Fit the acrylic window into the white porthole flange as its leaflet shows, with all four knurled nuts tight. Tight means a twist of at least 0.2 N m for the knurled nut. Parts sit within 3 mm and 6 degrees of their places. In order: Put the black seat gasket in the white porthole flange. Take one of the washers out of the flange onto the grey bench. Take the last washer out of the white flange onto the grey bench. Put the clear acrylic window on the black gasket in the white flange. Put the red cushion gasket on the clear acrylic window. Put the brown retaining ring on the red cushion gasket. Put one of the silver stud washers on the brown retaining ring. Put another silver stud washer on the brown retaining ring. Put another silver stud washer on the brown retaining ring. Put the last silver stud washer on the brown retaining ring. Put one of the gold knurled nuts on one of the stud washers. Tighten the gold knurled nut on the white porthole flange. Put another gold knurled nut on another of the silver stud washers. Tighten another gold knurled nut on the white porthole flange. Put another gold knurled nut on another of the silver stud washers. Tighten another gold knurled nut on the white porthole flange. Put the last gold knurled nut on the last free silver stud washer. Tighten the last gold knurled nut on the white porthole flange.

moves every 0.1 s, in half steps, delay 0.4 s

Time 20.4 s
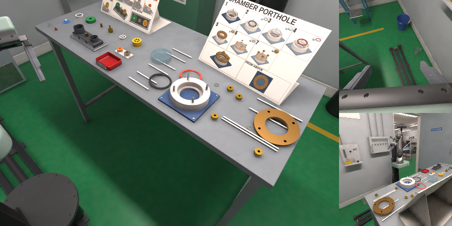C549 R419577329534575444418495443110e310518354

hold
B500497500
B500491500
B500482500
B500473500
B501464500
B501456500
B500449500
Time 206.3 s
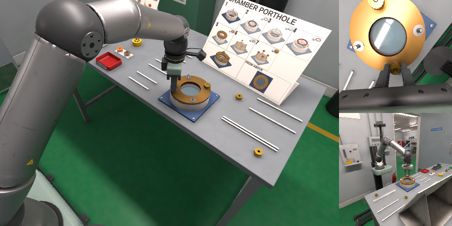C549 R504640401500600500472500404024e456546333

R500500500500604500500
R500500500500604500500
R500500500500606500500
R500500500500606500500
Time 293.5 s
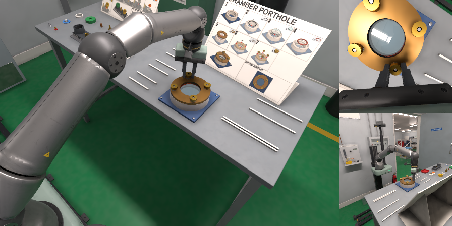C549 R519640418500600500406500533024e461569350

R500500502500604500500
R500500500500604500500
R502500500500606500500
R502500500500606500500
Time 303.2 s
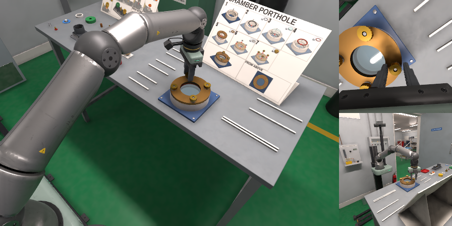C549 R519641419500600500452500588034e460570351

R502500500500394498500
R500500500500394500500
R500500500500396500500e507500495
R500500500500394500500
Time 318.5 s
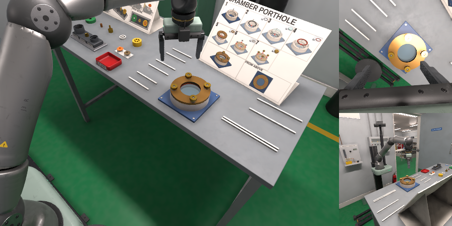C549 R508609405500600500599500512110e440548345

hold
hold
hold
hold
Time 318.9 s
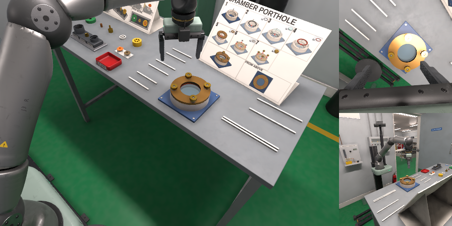C549 R508609405500600500599500512110e440548345

hold
hold
hold
hold
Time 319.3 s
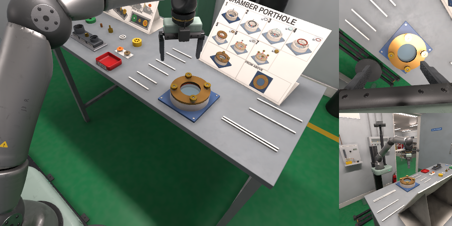C549 R508609405500600500599500512110e440548345

done
